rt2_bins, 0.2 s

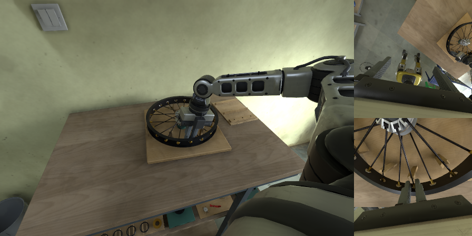R 395 -352 79, 5 21 -98, -43 -88 -21, 12. L 400 48 510, 0 0 -100, 0 -100 0, 110. Base. Head -39 39. Camera 106 -55 507, 60 -49 -63, -63 -77 0

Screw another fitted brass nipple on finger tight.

0 129 129 128 54 163 110 226 128 128 128 128 128 128 0 128 128 128 128 128
